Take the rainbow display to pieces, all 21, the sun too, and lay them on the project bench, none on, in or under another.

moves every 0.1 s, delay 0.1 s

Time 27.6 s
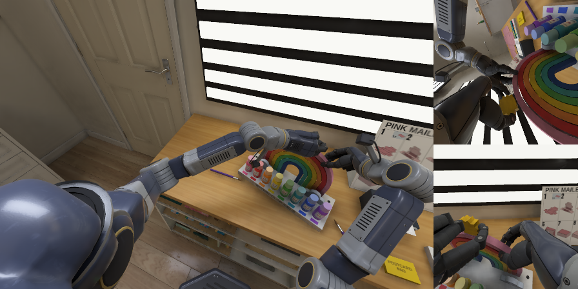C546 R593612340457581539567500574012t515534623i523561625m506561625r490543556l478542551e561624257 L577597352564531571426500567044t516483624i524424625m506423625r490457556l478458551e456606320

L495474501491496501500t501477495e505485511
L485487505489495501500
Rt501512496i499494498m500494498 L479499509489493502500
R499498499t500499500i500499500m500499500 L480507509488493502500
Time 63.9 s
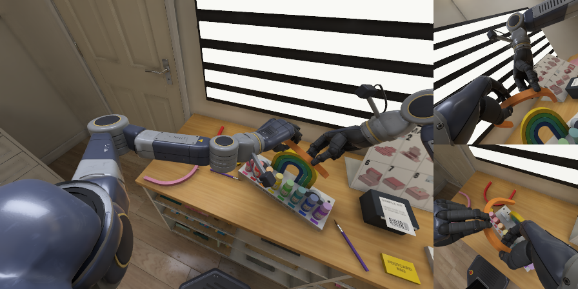C546 R568593326438570464507551586008t515535623i523559625m506558625r491541557l479541552e618579254 L554588338561571536439570464012t515466624i523438625m507438625r490457556l478458551e430574329

hold
Rt503523491i499489496m499488494r500501499
Rm499488494r500501499
Rt503524490
Le500507499
Le500519496
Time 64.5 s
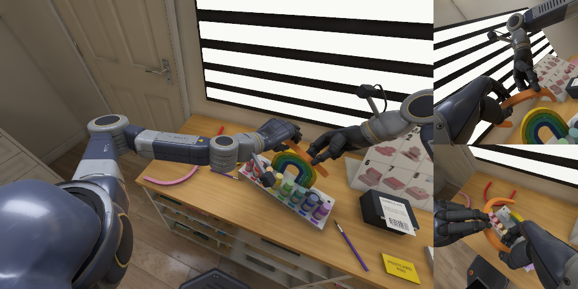C546 R569593326438570464507551586009t515534623i524558625m506558625r490542556l478542551e618579254 L554588338561571536439570464012t515466624i523438625m507438625r490457556l478458551e430574329

Le501528493
Le502533490
Le504533489
Lt502480493i499510497m498512494e505530489
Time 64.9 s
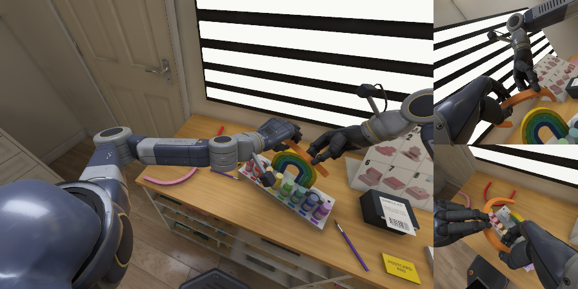C546 R569593326438570464507551586009t515534623i524558625m506558625r490542556l478542551e618579254 L554588338561571536438570464012t515466624i523438625m507438625r490457556l478458551e430584326

Lt501491498i500505499m499505498e504521492
L499498499t500501500i500499500m501500500
Lt500501500i499498500m501498500
Lt500502500i499497500m501497500
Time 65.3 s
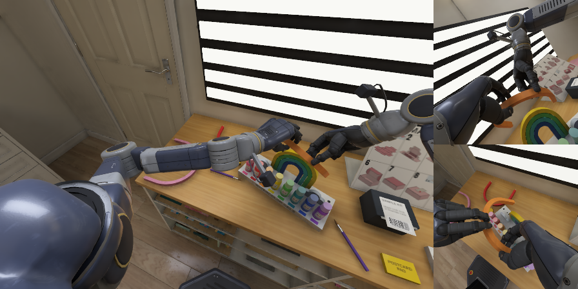C546 R569593326438570464507551586009t515534623i524558625m506558625r490542556l478542551e618579254 L554588338561571536438570464014t515467624i524438625m507438625r490457556l478458551e432593323

L495495496t500503500i500496500m500496500
R500500499 L491490494t500509500i500493500m500493500r500501502l500501501
R503504501 L488482493497501501500m499494500r500502506l501502505
R508510504501499499500i497488495r500501500e500501499 L487475494492501504500r500501505l500501504
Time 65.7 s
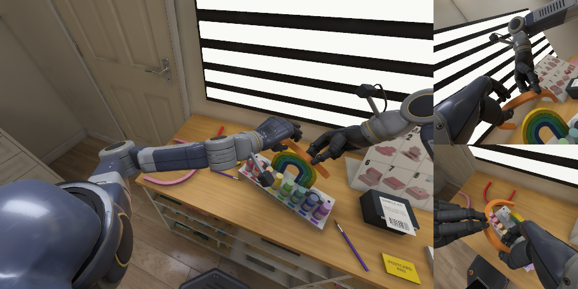C546 R569593326438570464507551586009t516535623i524559625m506558625r490542556l478542551e618579254 L552585337561571536439570464024t515472624i523433625m507433625r490457556l478458551e431591323

R518517509503498497500e501501497 L487471495489501506500r500501503l501502504
R528522513506497494500 L488470496486501508500r500500502l501502503
R533521515507495492500t502525490i498486495m499487494 L485473501485501509500r500500502l501501503
R534517516508495491500 L481478507485501509500r500500502
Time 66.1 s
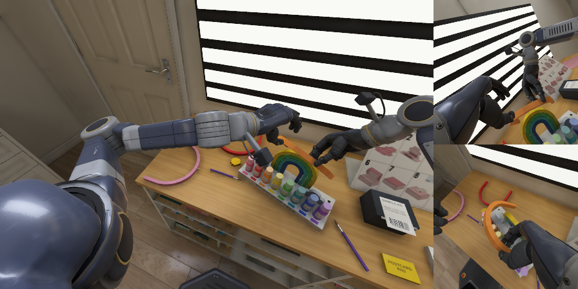C546 R576600330442574465507547588009t516535623i523560625m506558625r490543556l478542551e618580253 L547574334555580523433559455033t515477624i523429625m507429625r490459562l479461556e427571328

R536514517509494490500 L479485511484501508500r500500502
R539513517510494489500 L479490513484501508500r500500502l500500502
R541513517510494488500t501523491i498485494 L480494515484502508500
R542513517510494488500e500494503 L480496517484502509500r500501501
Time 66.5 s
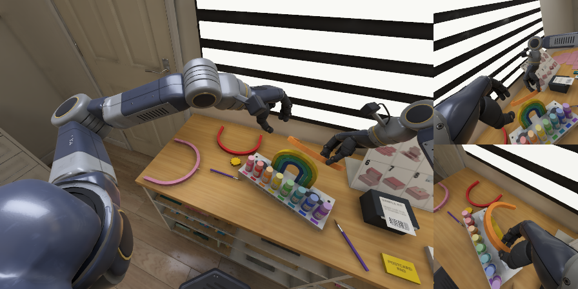C546 R593608339456585470504535594008t516535623i523560625m505558625r490543556l478542551e618579255 L538568338545590503426538445033t515477624i523429625m507429625r490459564l479461559e421558326

R540516517510493488500t501522491i499486494m500488494 L478497519484501509500r500501501
R537520515511493488500 L477499520485501509500
R531527512510493488500 L477502519485501508500e502497501
R525534510510494489500t500521491i498488495m499489494 L479503517484501508500
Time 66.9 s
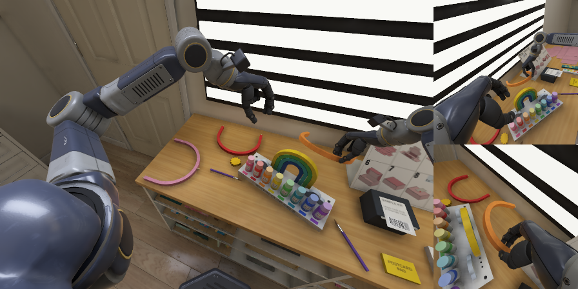C546 R611616347474595480499520598008t516535624i524559625m506558625r490543556l478542551e617578256 L528567346533592480422515440033t515477624i523429625m507429625r490460566l479461560e420557326

R516541506510494490500 L481505515484501509500
R508547502509494490500 L484508512485502509500
R501548499509495490500t502524491i498487495m500487494e495528486 L486513508485502509500
R498545498508496491500t502525489m500487493e494525486 L488519505485501509500
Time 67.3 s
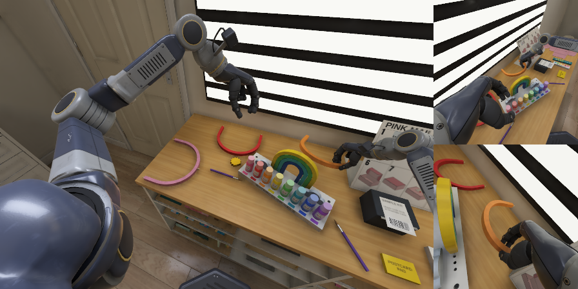C546 R620634351491599492492507599009t515535623i524559625m505558625r490543556l478542551e615588253 L519569352521588457420491441033t515477624i523429625m507429625r490460566l479461560e423556327

R498539498505497494500 L492525500485501509500
R499534498 L497530494485501509500
R499528499t502524490 L500529492487501508500e512509505
R499522499501500500500t502521492i497488495m500487494 L501524493489501506500e511506504
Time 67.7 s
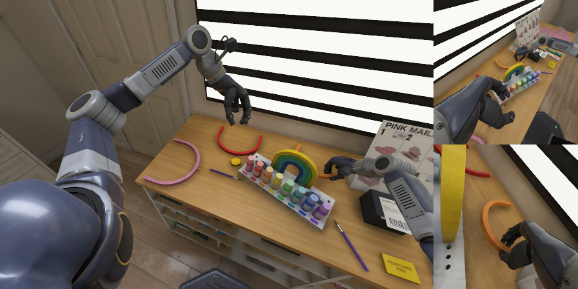C546 R620652351500600499487501599008t515535623i524559625m506559625r490543556l478542551e612597249 L515579352509578438422467447033t515477624i523429625m507429625r490460566l479461560e428559330

R499514499t501510497i499495498m500494498 L500514495493500504500e507504502
R499505499t500500499i500501500m500501500 Le504504501
R499500499t500499499i501502500m499502500 L499500498
Rt500498499i500503500m499503500
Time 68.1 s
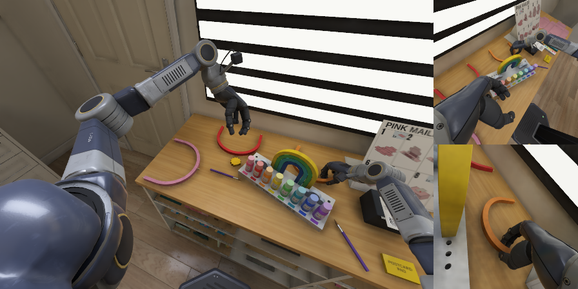C546 R620659351500600500487500599010t515533624i524559625m507559625r490543556l478542551e610599249 L515586349504570429424456452033t515477624i523429625m507429625r490460566l479461560e431561331

Rt500498500i500504500m500504500
Rt500495500i500506500m500506500r500499502l500499502
Rt500495501m500505500r500500504l500498505
Rm500503500r500499504l500499504
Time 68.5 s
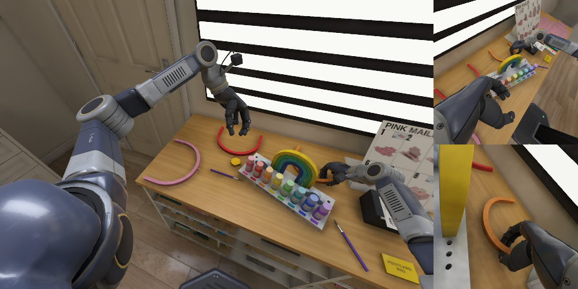C546 R620659351500600500487500599019t515530623i524564625m506564625r490543557l478541551e610600250 L515586349504570429424457452033t515477624i523429625m507429625r490460566l479461560e431562331

Ri500501501r500497504
R499498498r500497504l501499503 L500499498
Rr500499505
Rl501499503
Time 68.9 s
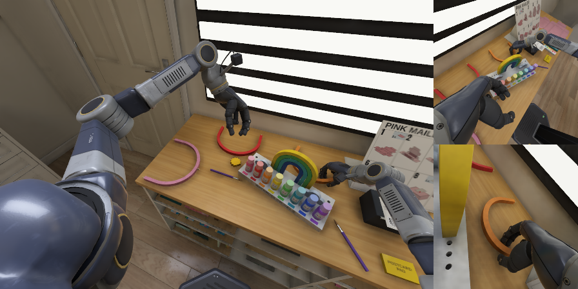C546 R620659351500600500487500599025t514526624i524567626m506567625r490540562l478540556e610600249 L515586349504571429424457452033t515477624i523429625m507429625r490460566l479461560e431561331

hold
hold
R499491499t501497501i500503500m500503500l500500501
R499483499
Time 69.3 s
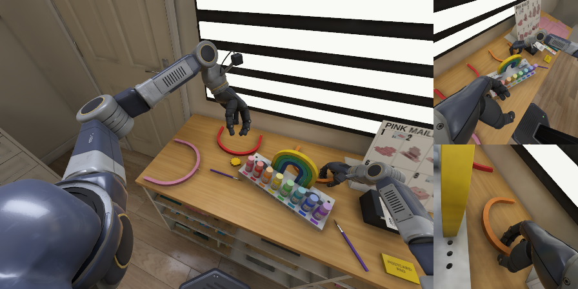C546 R620659351500600500487500599025t514526624i524567626m506567625r490540566l479539559e610600249 L516586349504571429424457452033t515477624i523429625m507429625r490460566l479461560e431561331

R500475499500502500500
R499469500500505500500t500499500
R492462500500507500500e511486497
R484459500500509500500
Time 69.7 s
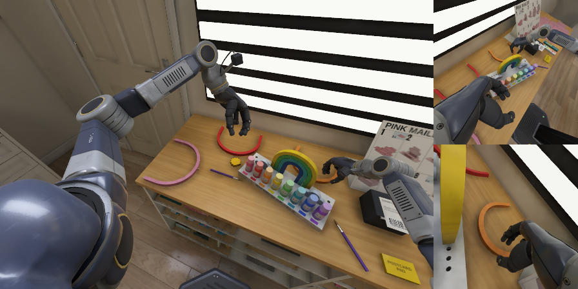C546 R619649351500600500491500600031t515523625i524570626m506570625r490540566l479539560e612597248 L516586349504571429424457452033t515477624i523429625m507429625r490460566l479461560e431561331

R479462500500511500500 L500499499
R476467500500513500500
R472469501500515500500
R469467502500517500500
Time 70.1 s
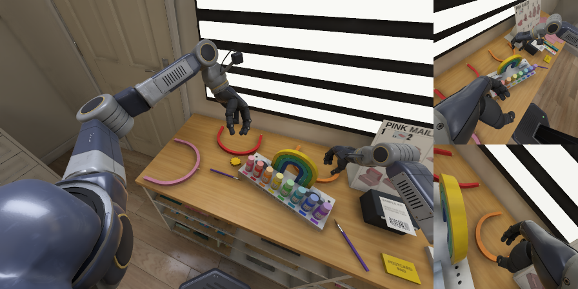C546 R611633351500600500507500600032t515523625i524570626m506570625r490540566l479539560e616591247 L516586349504571429424457452033t515477624i523429625m507429625r490460566l479461560e431561331

R466466502500517501500e499483519
R465465501500517501500
R465466501499517500500
R466468501500517500500
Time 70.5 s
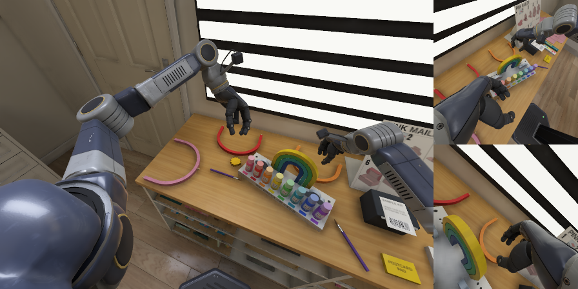C546 R597618352500600501532500595032t515523625i524570626m506570625r490540566l479539560e616585254 L516586349504571429424457452033t515477624i523429625m507429625r490460566l479461560e431561331

R469473501500517500500
R473479501500517500500
R475488501500514501500
R477497500500511501500e486493519
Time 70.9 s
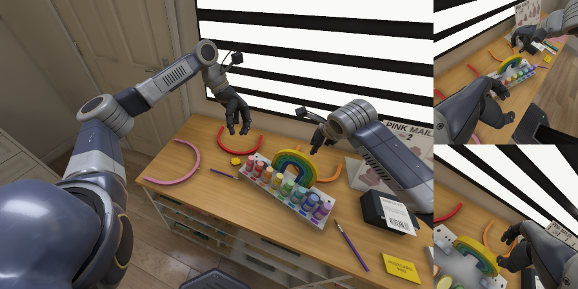C546 R584606352500600501555499583032t515523625i524570626m506570625r490540566l479539560e610579266 L516586349504571429424457452033t515477624i523429625m507429625r490460566l479461560e431561331

R486508500499508500500
R496515499499506500500
R500512498500504500500
R500504499
